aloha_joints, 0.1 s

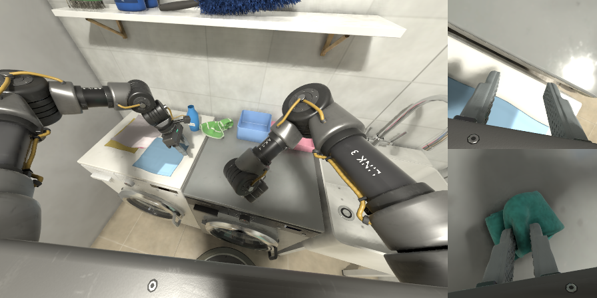R joints 92 -10 -132 116 -80 -38 172, 459 -89 343, 55 -12 -83, 64 -58 51, 18. L joints 96 39 -112 96 -54 12 64, 555 222 423, 3 -34 -94, -100 -9 0, 50. Torso joints 805. Base. Head 5 50. Camera 128 7 947, 64 6 -77, 9 -100 0
[1.684, 0.677, -1.955, 1.676, -0.939, 0.214, 1.118, 0.46, 1.603, -0.179, -2.303, 2.031, -1.389, -0.671, 3.002, 0.17, 0.805, 0.000, 0.000, 0.000, 0.089, 0.872]

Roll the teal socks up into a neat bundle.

[1.677, 0.675, -1.957, 1.671, -0.934, 0.212, 1.114, 0.46, 1.599, -0.169, -2.306, 2.025, -1.380, -0.677, 2.985, 0.21, 0.807, 0.000, 0.000, 0.000, 0.089, 0.871]
